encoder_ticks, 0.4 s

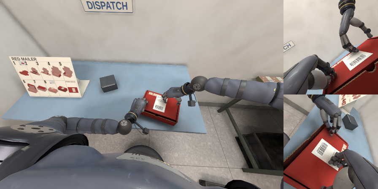R joints 91 39 -115 104 96 -38 -26, 472 -95 899, 3 -14 -99, 11 98 -13, 63, tips 15 6 124, 22 81 126, 4 87 125, -12 88 122, -28 90 109. L joints 18 42 -75 126 -48 -65 85, 424 70 886, 61 -15 -78, -76 17 -63, 0, tips 16 -51 122, 25 -55 126, 6 -55 126, -10 -41 59, -22 -41 54. Torso joints 738. Base. Camera 117 18 1439, 56 14 -82, 24 -97 0
3082,2497,737,3229,3137,1617,1751,63,15,6,124,22,81,126,4,87,125,-12,88,122,-28,90,109,2252,2526,1189,3483,1505,1313,3014,0,16,-51,122,25,-55,126,6,-55,126,-10,-41,59,-22,-41,54,738,0,0,2048

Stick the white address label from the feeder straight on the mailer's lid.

3076,2466,742,3194,3140,1607,1752,64,15,6,124,19,84,125,4,87,126,-12,87,122,-28,90,109,2253,2525,1188,3474,1514,1318,3015,0,15,-52,122,23,-49,124,6,-49,124,-10,-42,59,-22,-41,53,737,0,0,2048
